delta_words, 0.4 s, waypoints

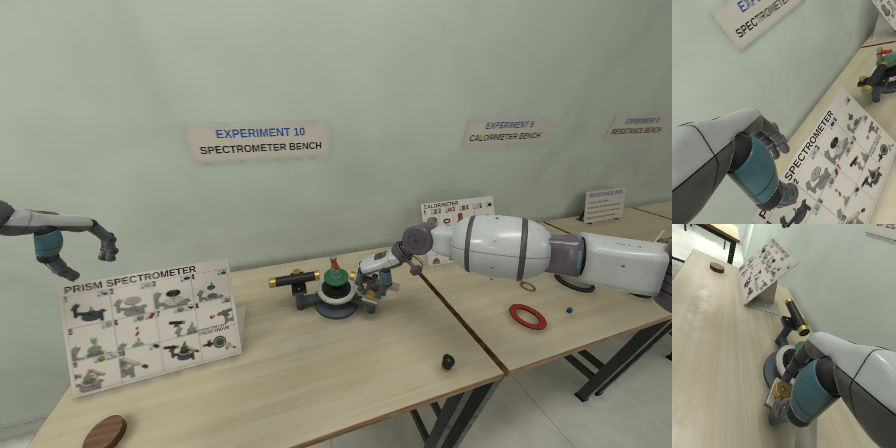R 118 552 539, 0 100 -2, -94 1 35, 15, tips 22 36 153, 23 86 154, 9 56 87. L -602 348 433, 0 100 0, -19 0 -98, 52, tips 21 -22 153, 33 -94 154, 9 -95 154. Base. Head -9 29. Camera 1555, 0 48 88, 100 0 0

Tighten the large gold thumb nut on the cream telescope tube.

R up 1 tipaway 0 close 12t481509500i519491500m500500500 L near 1 tipaway 0 open 1t500501500m500499500 B500500500 E500500
